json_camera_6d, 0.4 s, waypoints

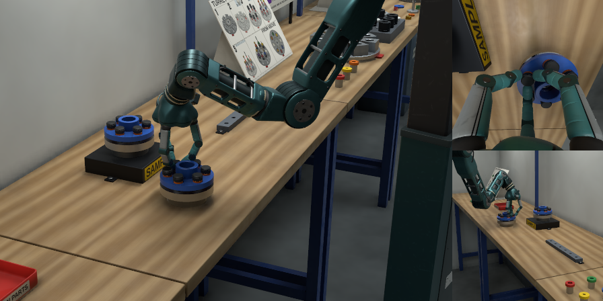R -113 22 1697, -1 92 39, 56 33 -76, 22, tips 0 -19 152, 16 9 152, -17 10 152. Base. Camera 760, 1 -92 -39
{"arm": {"position": [-0.113, 0.022, 1.697], "rotation": [0.827, -0.212, 0.521, 0.562, 0.326, -0.760], "gripper": 0.022, "thumb": [0.000, -0.019, 0.152], "index": [0.016, 0.009, 0.152], "middle": [-0.017, 0.010, 0.152]}, "base": [0.000, 0.000, 0.000]}

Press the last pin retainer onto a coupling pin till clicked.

{"arm": {"position": [-0.112, 0.010, 1.692], "rotation": [0.827, -0.213, 0.520, 0.562, 0.328, -0.759], "gripper": 0.028, "thumb": [0.000, -0.021, 0.152], "index": [0.019, 0.011, 0.152], "middle": [-0.020, 0.012, 0.152]}, "base": [0.000, 0.000, 0.000]}
